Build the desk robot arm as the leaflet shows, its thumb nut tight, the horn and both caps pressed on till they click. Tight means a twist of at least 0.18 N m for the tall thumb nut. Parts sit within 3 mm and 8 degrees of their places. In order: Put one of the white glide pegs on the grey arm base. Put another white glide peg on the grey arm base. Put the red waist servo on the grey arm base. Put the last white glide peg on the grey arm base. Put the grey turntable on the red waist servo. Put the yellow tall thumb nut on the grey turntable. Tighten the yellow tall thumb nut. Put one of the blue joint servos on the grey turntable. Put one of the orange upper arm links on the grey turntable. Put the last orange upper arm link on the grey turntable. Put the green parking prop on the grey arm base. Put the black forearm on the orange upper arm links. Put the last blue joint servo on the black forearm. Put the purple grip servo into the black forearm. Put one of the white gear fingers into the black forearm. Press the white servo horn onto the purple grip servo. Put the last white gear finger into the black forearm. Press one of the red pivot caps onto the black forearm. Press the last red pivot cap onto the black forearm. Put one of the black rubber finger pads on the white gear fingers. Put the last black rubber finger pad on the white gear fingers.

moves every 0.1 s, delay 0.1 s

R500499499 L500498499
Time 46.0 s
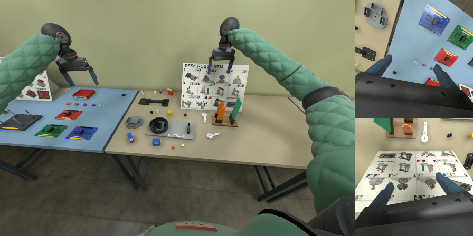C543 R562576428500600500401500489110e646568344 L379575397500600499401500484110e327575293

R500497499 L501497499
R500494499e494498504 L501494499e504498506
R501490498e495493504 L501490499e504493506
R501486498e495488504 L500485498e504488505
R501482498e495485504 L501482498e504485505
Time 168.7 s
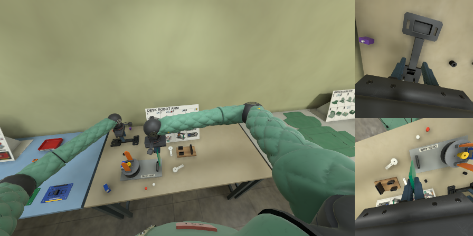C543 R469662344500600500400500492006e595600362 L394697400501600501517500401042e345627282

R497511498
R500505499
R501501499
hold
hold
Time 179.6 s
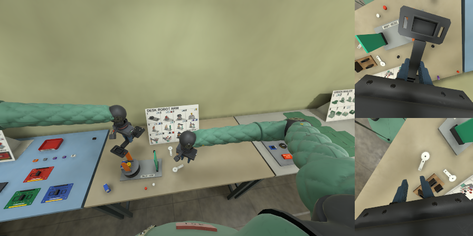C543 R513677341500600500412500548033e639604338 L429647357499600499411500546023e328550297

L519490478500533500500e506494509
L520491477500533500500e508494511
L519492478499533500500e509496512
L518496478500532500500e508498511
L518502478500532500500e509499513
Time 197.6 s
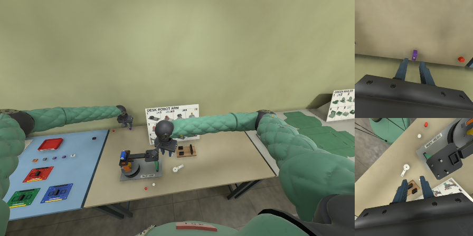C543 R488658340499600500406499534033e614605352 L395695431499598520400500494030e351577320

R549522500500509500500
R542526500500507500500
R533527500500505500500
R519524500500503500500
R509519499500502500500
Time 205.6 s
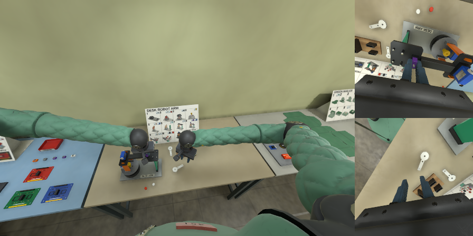C543 R512677341500600500413500549033e638608336 L457658341498598519401500487011e341564314

hold
L500500499500501500515
L500500499500501500511
hold
hold
hold
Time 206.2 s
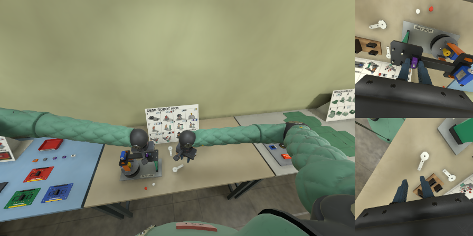C543 R512677341500600500413500549033e638608336 L458658341498598519401500488022e341564314

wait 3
R498498499500503500500 L500492498e499493501
R496499499500508500500 L498484499
R492506500500514500500 L493477503499500499500
R489516501500519500500 L484478507498500499512
R485526502500525500500 L471487514496500500500
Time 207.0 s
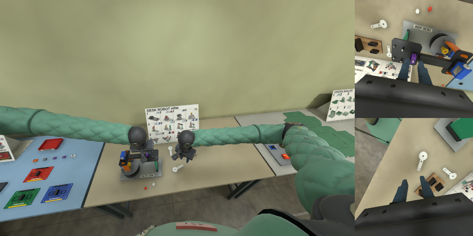C543 R511677342500600500418500558033e637610336 L456653341498598518401501488022e339560313

R484531502500527499500 L461500519495500500500e480490476
R486537502501525499500 L454509523494499499500e480493474
R490537502501520500500 L452514523494500499500e483497476
R495530501501512501500 L453516523494500500500e487501481
R499521500500505500500 L455518523495500500500e491502486
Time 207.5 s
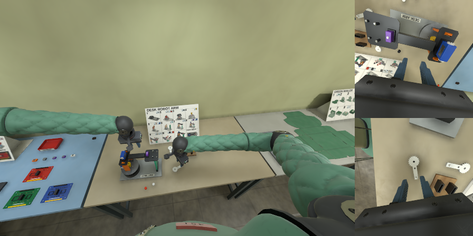C543 R505694344501600500449501586033e630623333 L437653351500600510401501488034e329555300

R501514498500501500500 L457522523495500500500
R501506500 L460522522495500500500
R501502499 L467524517496500500500
R501500499 L474524512497500500500
L486521506498500500500
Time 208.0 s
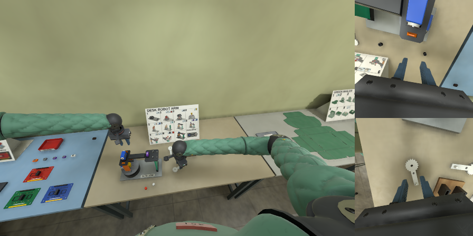C543 R504701344500600500453500588033e629627332 L416665363500600500401500488034e325558293

L495516502e505508508
L501509499e506505509
L502504499e505502508
hold
hold
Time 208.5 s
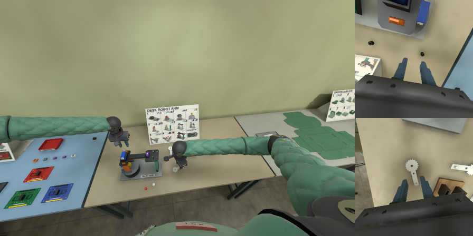C543 R505702344500600500453500588033e629627331 L412673365501600498401500488034e326561294

hold
hold
R500508500500501500500
R499516501
R499520500500501501500
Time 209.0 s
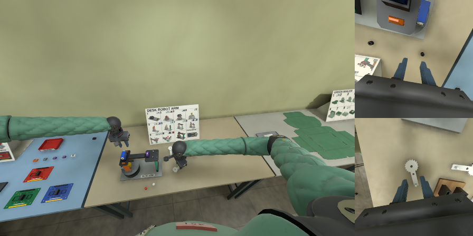C543 R504704344500600500454500589033e629627331 L412673365501600498401500488034e326561294

R500517500501501501491
R501510499
R501504499500500500500
hold
hold
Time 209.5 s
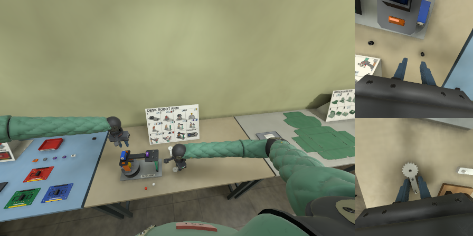C543 R504710344500600500454500589024e627630330 L412673365501600498401500488034e326561294

R501499500
R501499500500500500477
hold
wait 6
R502499499
hold
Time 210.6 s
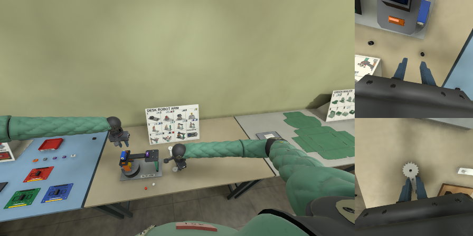C543 R504710345500600500454500589013e627630330 L412673365501600498401500488034e326561294

hold
hold
R500492499
R500483498
R500471499
R500462500
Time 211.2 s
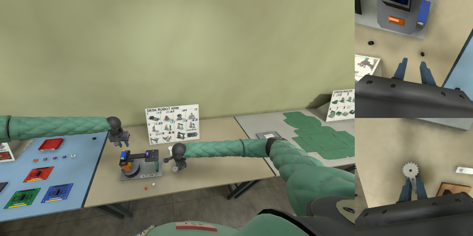C543 R504707344500600500454500589013e628629330 L412673365501600498401500488034e326561294

R498451500500501500500
R496444498500502500500
R492442496500503500500
R488440497500505500500
R480442495500507500500
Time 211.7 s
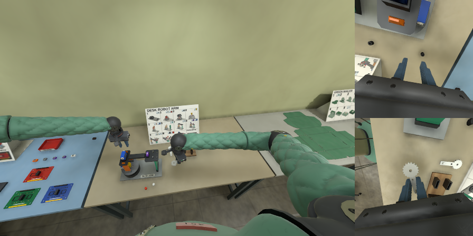C543 R502683344499600500457500590013e628622336 L412673365501600498401500488034e326561294

R472445495500510500500
R462454493500514500500
R456463492500517500500e447502525
R454473492500517500500e447492529
R459483493500515500500e454489525
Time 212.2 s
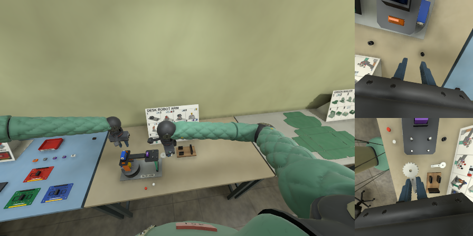C543 R486658341500600500476500597013e610620347 L412673365501600498401500488034e326561294

R474499495500511500500e471498511
R488511497500506501500e486507500
R498512499
R501507499
R501501499500500500500
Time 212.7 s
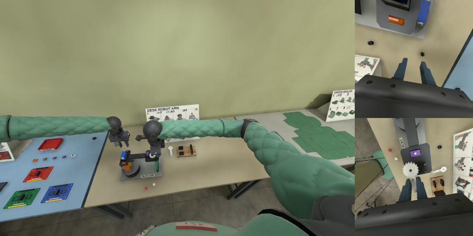C543 R474657340500600500492500600013e598619352 L413673365501600498401500488034e327560294

R500500499
hold
hold
R501500499
R501502499500501500500
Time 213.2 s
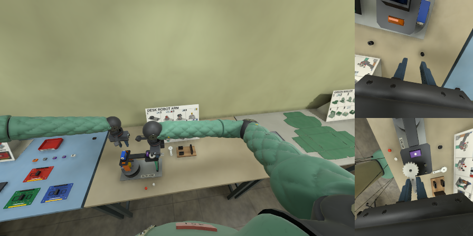C543 R473658340500600500492500600013e597619352 L412673365501600498401500488034e326561294

R501502498
hold
hold
hold
R501500499
R502502499
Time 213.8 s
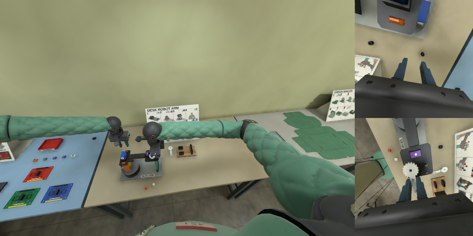C543 R473659340500600500493500600013e597620352 L412673365501600498401500488034e326560294

R503503499
R503503499
R502503499
R501504500
R501505500
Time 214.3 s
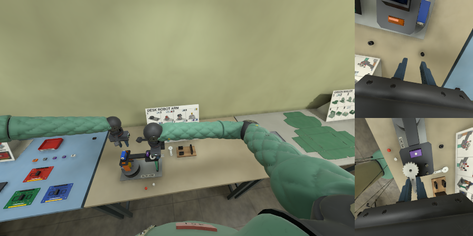C543 R474661340500600500493500600013e598621351 L412673365501600498401500488034e326560294

R501505500500499500500
R501505500
R501505499
R502504499
hold
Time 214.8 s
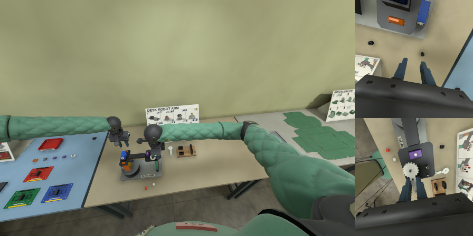C543 R474664340500600500492500600013e598622351 L412673365501600498401500488034e326560294

hold
R501500498
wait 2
R501499499500500500514
R501499499500500500511
hold
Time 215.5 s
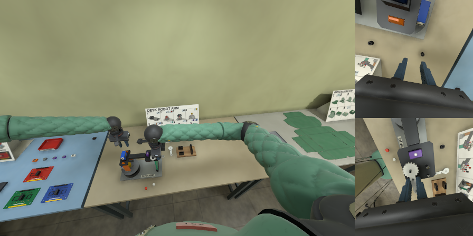C543 R474664340500600500492500600013e598622351 L412673365501600498401500488034e326561294

hold
hold
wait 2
R501491499
R501483500500501500500 L501497499
R502475503500505500500 L502491498
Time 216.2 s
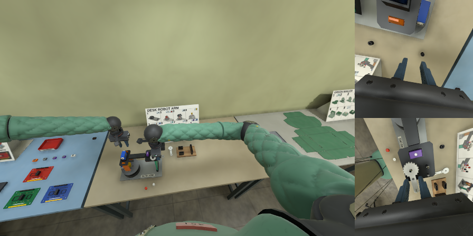C543 R474662340500600500493500600024e598621351 L412673365501600498401500488034e326560294

R505473508500510500508 L503484497
R509482515500519500500 L505473496
R512496521500526500500e512487503 L509465495
R512507524500531500500e513490501 L519459492
R512510526501532500500e511498497 L530459487
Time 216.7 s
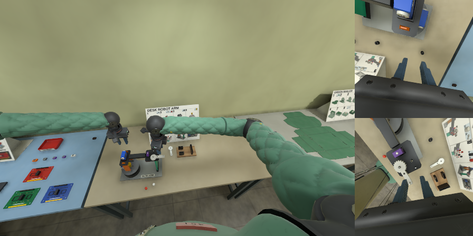C543 R478656348500600500523500597032e601618352 L415661364501600499401500488034e325557292

R512512524500532500500 L541469481
R512511525500533500500 L549479476e515496525
R512511525500533500500 L553489471e519499530
R513512526501533500500 L551493468500500500500e521501530
R513512526501533500500 L548493464e519503527
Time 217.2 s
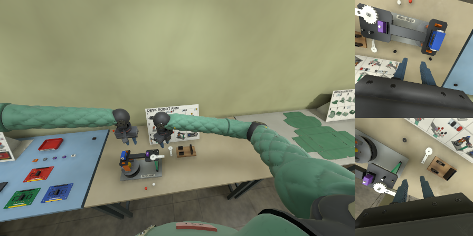C543 R483662360500600499572500569032e606620348 L436650353500600499401500488034e329552299

R512513526501533500500 L544492459e519505524
R512523524500531500500 L538493455e517507520
R511535520500527500500 L534496453e516508519
R509546515501519500500 L530506452
R507551510501512500500 L526518455
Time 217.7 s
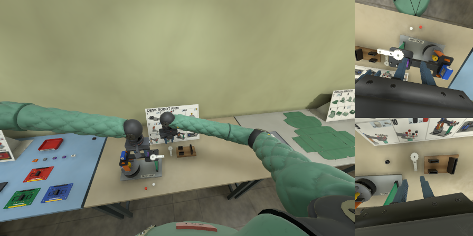C543 R489675372500600499598500522032e609627342 L456647331500600499401500488034e337554310

R505550505501506500500 L520534463
R503546501501503500500 L515547472500500500500e517536514
R500534499 L510554480e516538510
R499523499 L507556485e513540505
R500513498 L504556489e512540501
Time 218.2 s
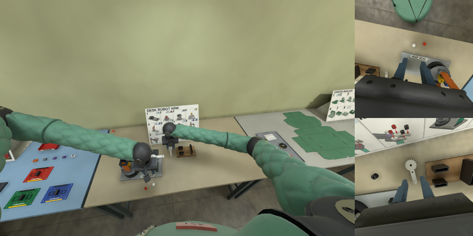C543 R490698374500600500599500513032e609636335 L464669316500600499401500488034e346570318

R501506498 L503554492e511535501
R501501499 L503547495e510530500
L503542497e509526500
L502530500e508518500
R501499499 L501521500e505510501
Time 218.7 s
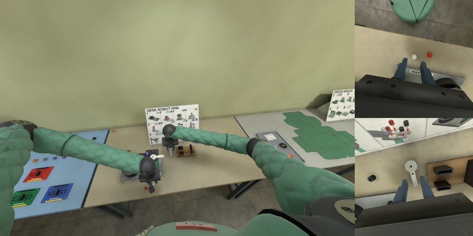C543 R490701374500600501599500514032e609637335 L465695314500600499401500488034e351588318

L500512500e503506500
L501506499
hold
hold
hold
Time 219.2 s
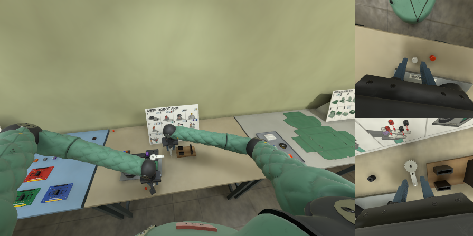C543 R490701374500600501599500514032e609637334 L465700314500600499401500488034e352592318

L499505499
L498511500
L498514500
L499511500500500501491
L499508499
hold
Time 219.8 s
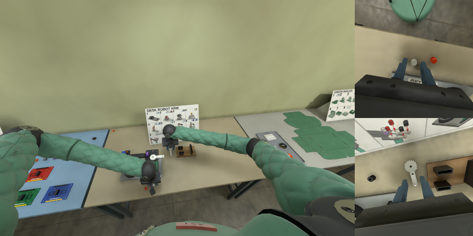C543 R490701374500600500599500514032e609637334 L465705314500600499401500488034e353595317

hold
hold
L501499499500500500475
hold
hold
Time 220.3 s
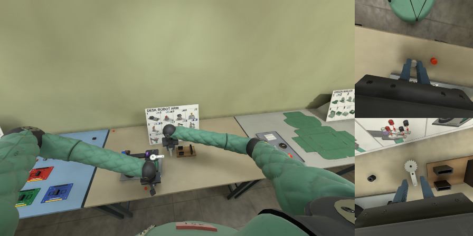C543 R490701374500600501599500514032e609637335 L464706314500600499401499488015e353596317

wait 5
L501500499
hold
hold
L501493499e500494503
L500484499e498489503
L500473499e494482503
L499464499e492478502
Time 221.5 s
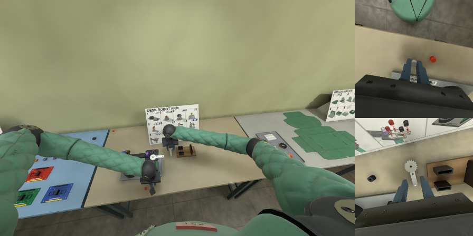C543 R490701374500600500599500514032e609637334 L464702314500600499401500488015e353594317

L500454501e491471503
L500448504500500500500e491468502
L500443506e490463502
L498441507e489461500
L497442512e491459500
